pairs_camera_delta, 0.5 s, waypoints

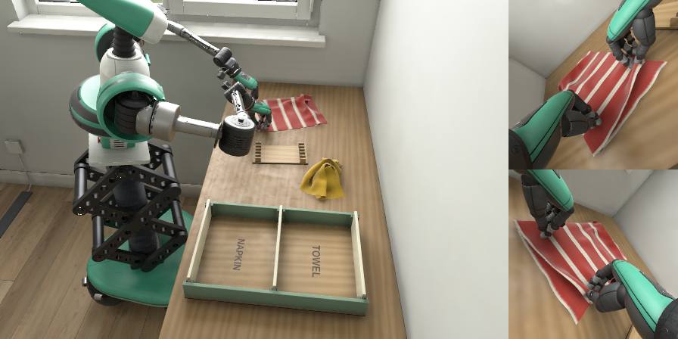R 17 -175 1658, 3 74 67, 83 -39 40, 0, tips 14 44 122, 22 56 126, 4 59 126, -12 48 119, -28 52 109. L -23 -282 1782, 2 76 65, -98 -11 16, 0, tips 13 -51 123, 22 -47 125, 4 -49 125, -13 -47 122, -28 -49 110. Base. Camera 975, 0 -75 -66

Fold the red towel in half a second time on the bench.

R: position x=-2 y=-3 z=-3 rotation rx=-0.6 ry=-0.3 rz=+1.2 thumb thumb_x=+6 thumb_y=+31 thumb_z=-19 index index_x=-2 index_y=-23 index_z=-11 middle middle_x=+1 middle_y=-14 middle_z=-6 ring ring_x=+0 ring_y=+0 ring_z=+0 little little_x=+0 little_y=-1 little_z=+0 | L: position x=+0 y=+0 z=+1 thumb thumb_x=+8 thumb_y=-37 thumb_z=-24 index index_x=-4 index_y=+22 index_z=-12 middle middle_x=+1 middle_y=+12 middle_z=-7 ring ring_x=+0 ring_y=+0 ring_z=+0 little little_x=+0 little_y=+0 little_z=+0 | base forward=+0 left=+0 turn_left=+0.0
